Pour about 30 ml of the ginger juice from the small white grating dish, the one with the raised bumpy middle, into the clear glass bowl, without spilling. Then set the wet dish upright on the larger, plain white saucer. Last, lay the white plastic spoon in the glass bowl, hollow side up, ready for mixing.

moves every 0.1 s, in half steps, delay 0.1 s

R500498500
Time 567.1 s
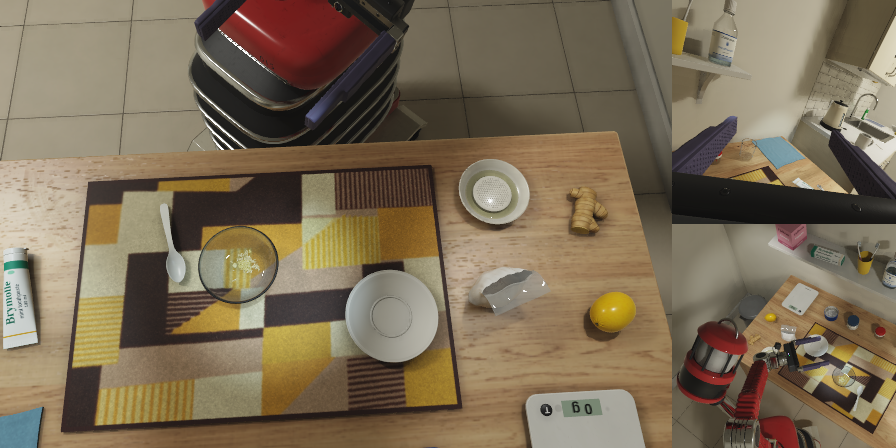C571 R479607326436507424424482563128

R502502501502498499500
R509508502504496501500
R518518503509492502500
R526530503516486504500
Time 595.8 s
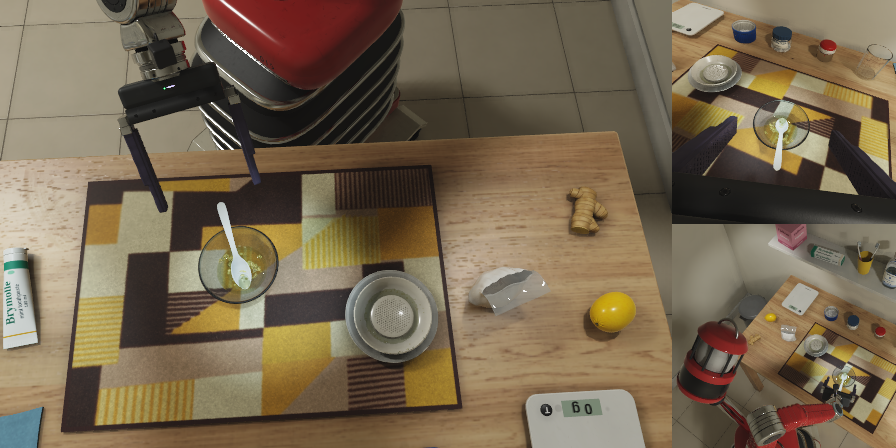C571 R454677324523566429405500469128

hold
hold
hold
hold
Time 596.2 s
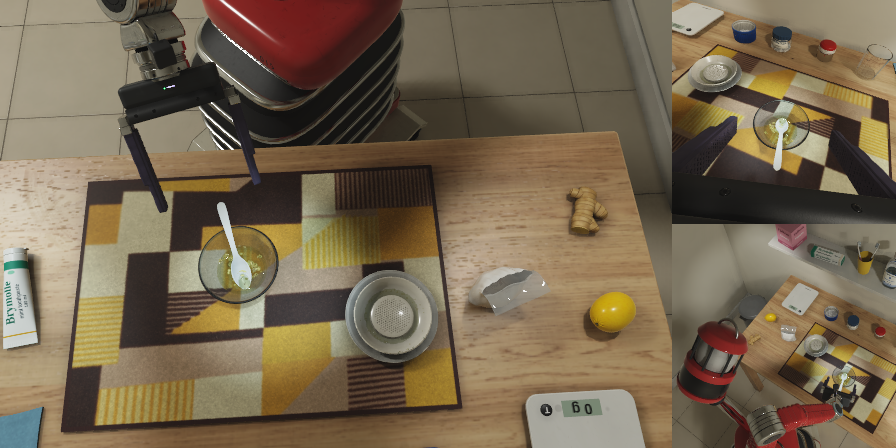C571 R454677324523566429405500469128

hold
hold
hold
hold
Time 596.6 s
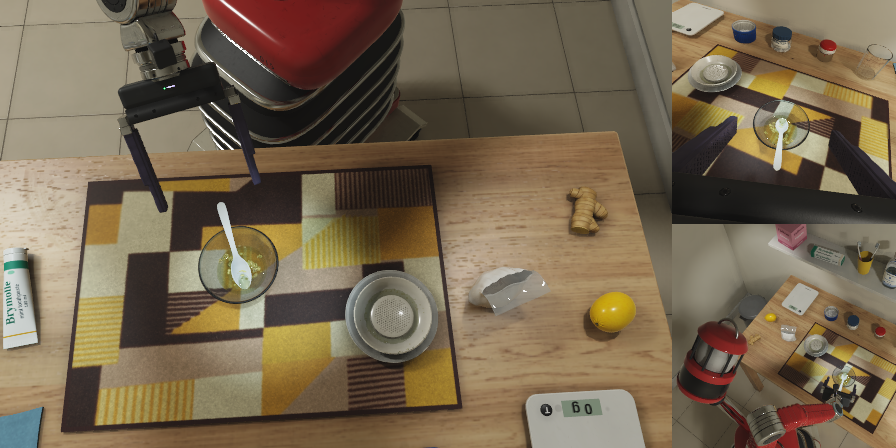C571 R454677324523566429405500469128

hold
hold
hold
hold
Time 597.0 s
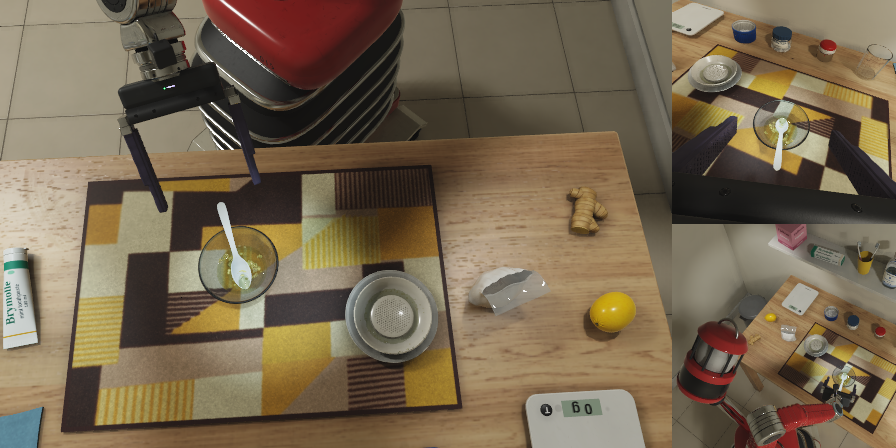C571 R454677324523566429405500469128

hold
hold
hold
hold
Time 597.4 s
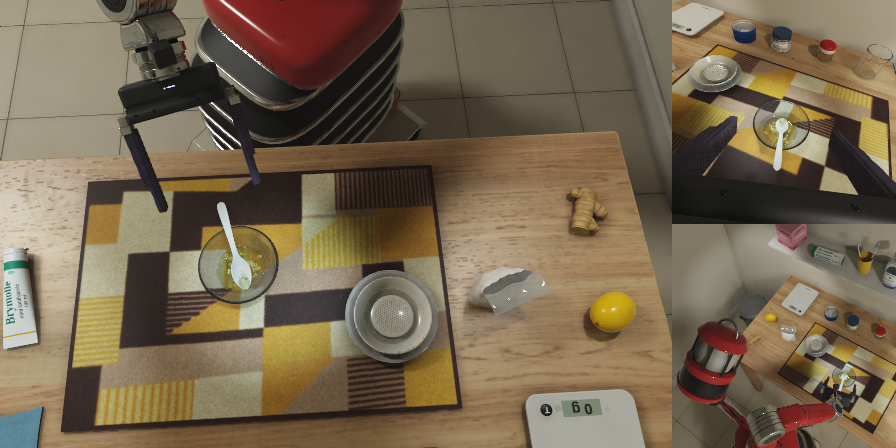C571 R454677324523566429405500469128

hold
hold
hold
hold
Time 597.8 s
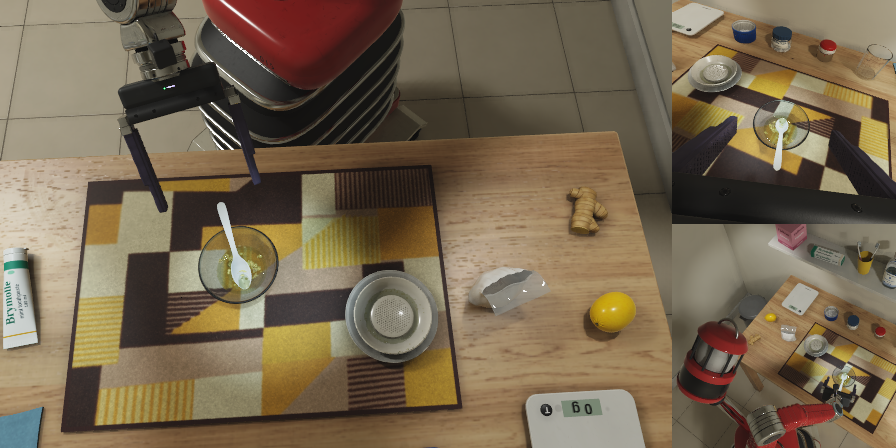C571 R454677324523566429405500469128

hold
hold
hold
hold
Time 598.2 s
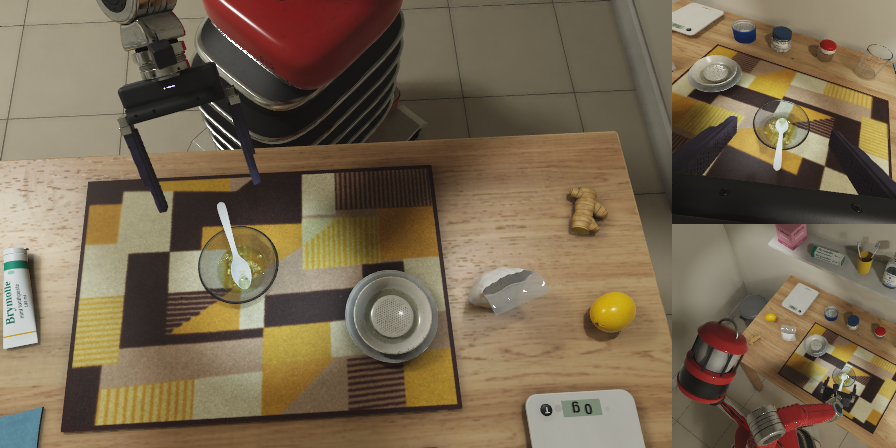C571 R454677324523566429405500469128

hold
hold
hold
hold
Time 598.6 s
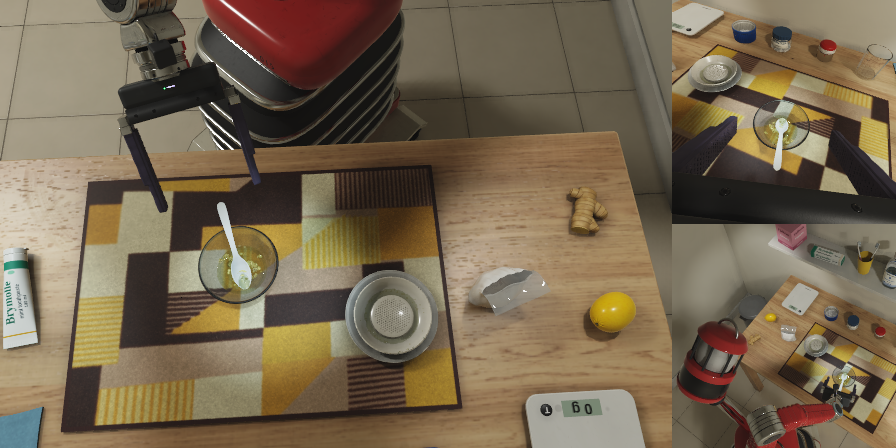C571 R454677324523566429405500469128

hold
hold
hold
hold
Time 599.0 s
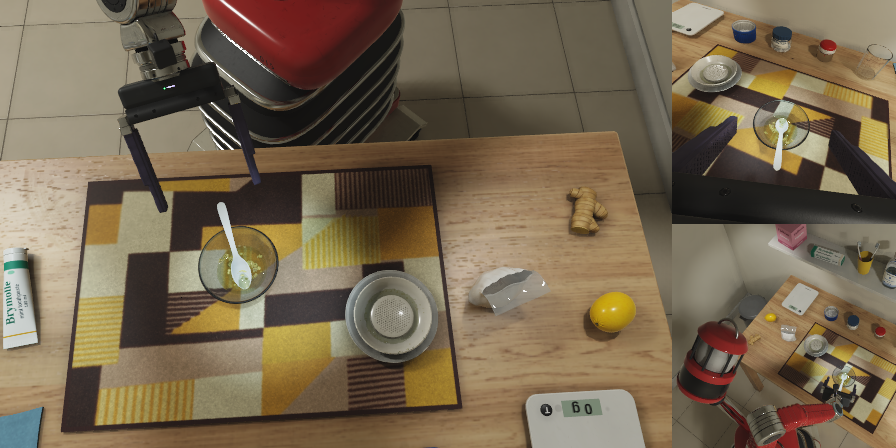C571 R454677324523566429405500469128

hold
hold
hold
hold
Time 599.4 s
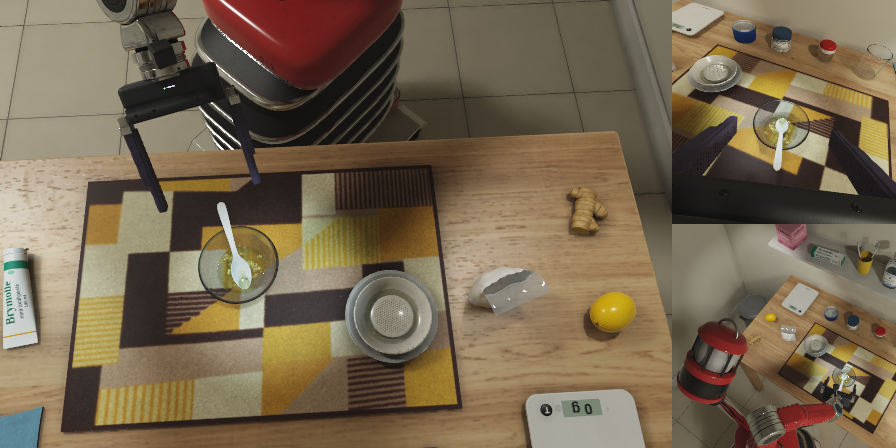C571 R454677324523566429405500469128

done
